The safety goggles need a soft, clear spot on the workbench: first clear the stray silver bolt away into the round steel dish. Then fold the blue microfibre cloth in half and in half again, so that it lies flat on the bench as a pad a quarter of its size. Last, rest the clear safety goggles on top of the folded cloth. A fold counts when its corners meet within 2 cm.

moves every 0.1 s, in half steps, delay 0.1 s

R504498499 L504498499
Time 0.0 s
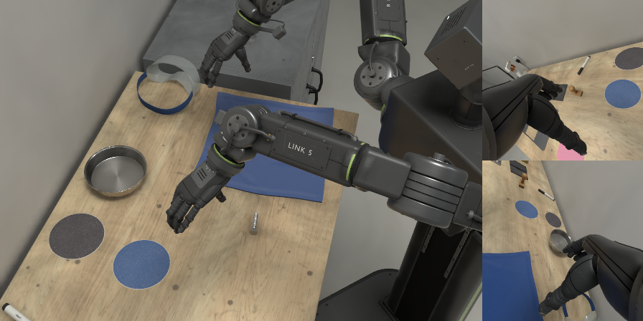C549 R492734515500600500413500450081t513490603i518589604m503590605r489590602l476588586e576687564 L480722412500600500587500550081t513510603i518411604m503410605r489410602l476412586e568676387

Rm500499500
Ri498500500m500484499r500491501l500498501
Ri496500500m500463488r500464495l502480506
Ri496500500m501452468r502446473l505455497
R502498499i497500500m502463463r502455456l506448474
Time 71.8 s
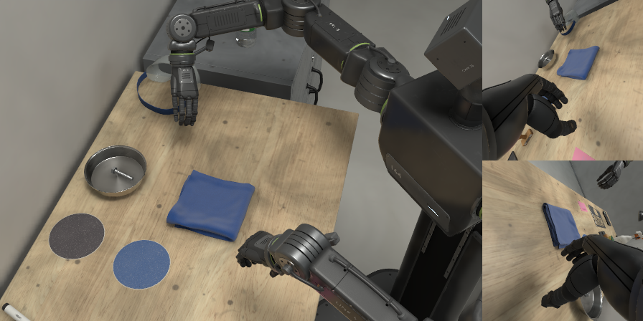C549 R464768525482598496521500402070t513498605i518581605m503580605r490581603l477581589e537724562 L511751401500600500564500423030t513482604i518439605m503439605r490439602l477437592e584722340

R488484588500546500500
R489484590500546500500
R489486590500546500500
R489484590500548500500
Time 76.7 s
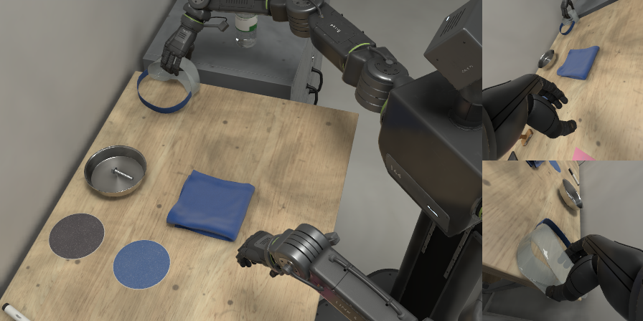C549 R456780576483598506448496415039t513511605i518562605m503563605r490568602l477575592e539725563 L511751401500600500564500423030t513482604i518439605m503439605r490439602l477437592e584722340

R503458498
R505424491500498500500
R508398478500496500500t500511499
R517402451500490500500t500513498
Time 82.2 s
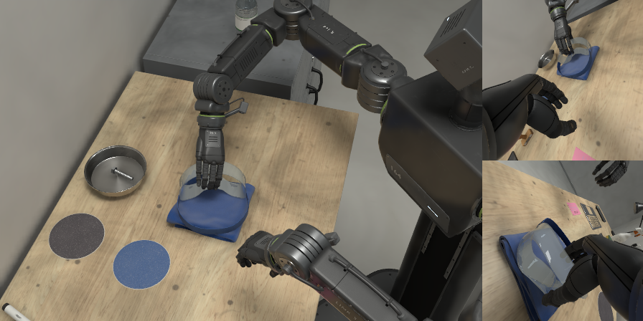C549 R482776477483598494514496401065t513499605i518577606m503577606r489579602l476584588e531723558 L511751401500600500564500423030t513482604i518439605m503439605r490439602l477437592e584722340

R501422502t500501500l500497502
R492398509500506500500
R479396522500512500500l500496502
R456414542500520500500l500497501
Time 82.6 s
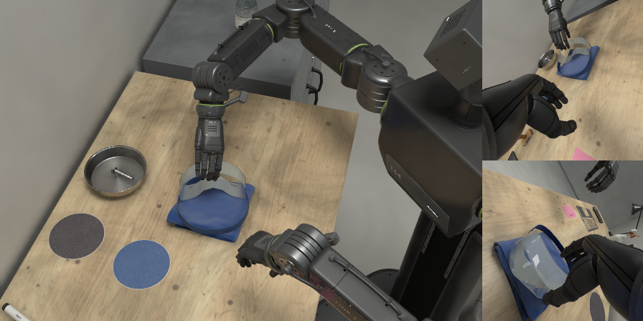C549 R482765477483598494513496401064t513501605i518577606m503578606r489578602l476582589e532722559 L511751401500600500564500423030t513482604i518439605m503439605r490439602l477437592e584722340

R440434557500526500500
R427452570500530500500
R424460572500532500500
R423462573501534502500
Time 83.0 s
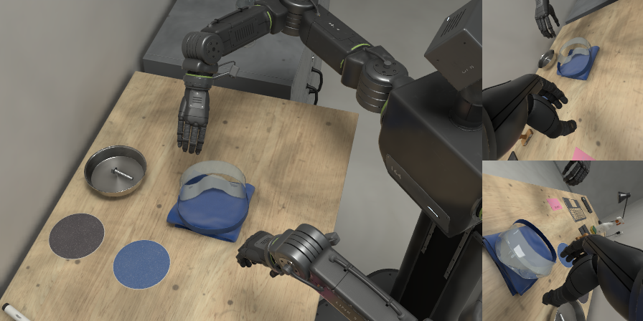C549 R472752486483598496499496400064t513501605i518577606m503578605r489578602l477579590e532721559 L511751401500600500564500423030t513482604i518439605m503439605r490439602l477437592e584722340

R427464570501532502500
R451476548501524502500
R476488524
R495496507
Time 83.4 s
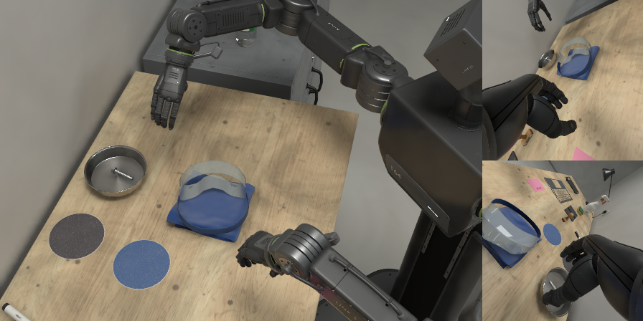C549 R459746499483599499480496402064t513501605i518577606m503578605r489578602l476579590e531721559 L511751401500600500564500423030t513482604i518439605m503439605r490439602l477437592e584722340

hold
hold
hold
hold
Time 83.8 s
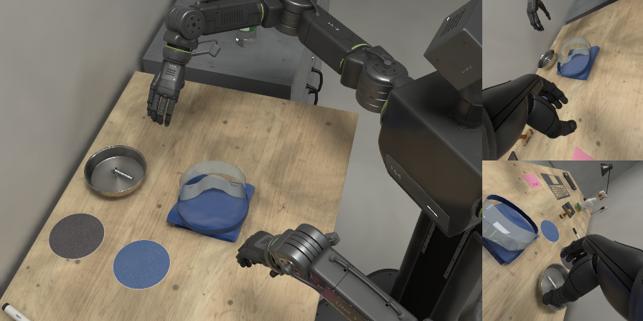C549 R458746499483598500479496402064t513501605i518577606m503578605r489578602l476579590e531721559 L511751401500600500564500423030t513482604i518439605m503439605r490439602l477437592e584722340

hold
hold
hold
hold
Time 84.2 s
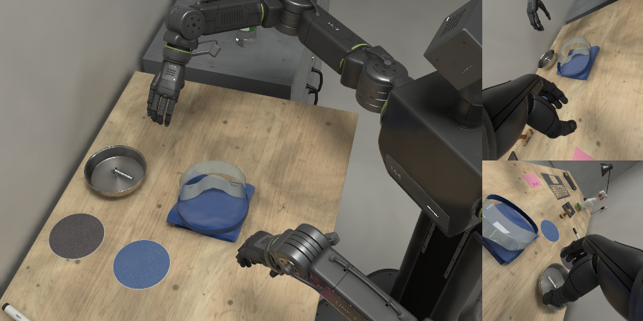C549 R458746499482598500479496402064t513501605i518577606m503578605r489578602l476579590e531721559 L511751401500600500564500423030t513482604i518439605m503439605r490439602l477437592e584722340

hold
hold
hold
hold
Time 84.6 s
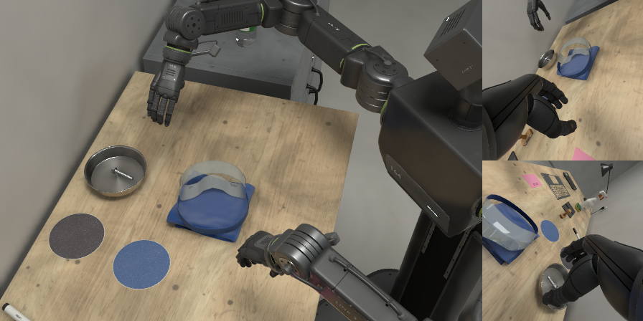C549 R458746499482598500479496402064t513501605i518577606m503578605r489578602l476579590e531721559 L511751401500600500564500423030t513482604i518439605m503439605r490439602l477437592e584722340

done
